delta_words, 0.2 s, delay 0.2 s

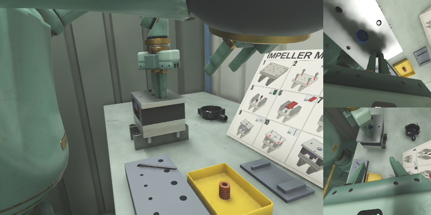R 128 39 418, -42 71 57, 81 0 58, 70. L -10 118 555, 0 100 0, 85 0 -52, 9. Base. Camera 287, -2 27 96, 100 7 0

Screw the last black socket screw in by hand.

R right 0 tipaway 0 L right 0 cw 12 close 9 B500500500
